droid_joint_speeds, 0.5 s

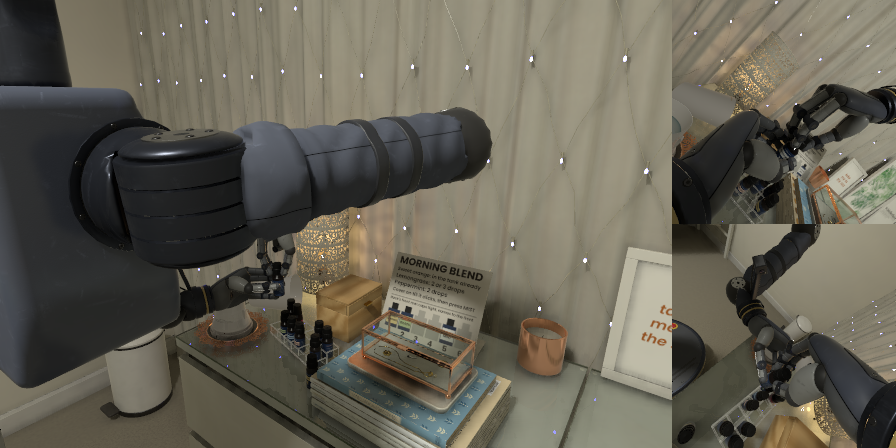R joints 95 24 -108 99 114 -42 -36, 447 40 206, 0 -1 -100, -15 99 -1, 13, tips 14 30 124, 25 59 125, 7 59 126, -10 43 56, -22 42 51. L joints 47 45 -109 115 111 66 26, 446 42 175, 44 -90 1, -90 -44 -7, 18, tips 16 -29 124, 22 -63 126, 4 -62 125, -12 -60 122, -27 -59 110. Torso joints 752. Base. Camera -145 -527 545, 78 55 -28, 57 -82 -1

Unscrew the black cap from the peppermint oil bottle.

[-0.25, -0.48, 0.32, -0.83, 0.41, -1.36, -1.90, 0.99, 0.004, 0.000, 0.000, 0.000, 0.000, 0.000, 0.000, 0.000, 0.000, 0.000, 0.000, 0.000, 0.000, 0.000, 0.000, 0.00, 0.00, 0.00, 0.00, 0.00, 0.00, 0.00, 0.97, 0.000, 0.000, 0.000, 0.000, 0.000, 0.000, 0.000, 0.000, 0.000, 0.000, 0.000, 0.000, 0.000, 0.000, 0.000, 0.001, 0.000, 0.000, 0.000]
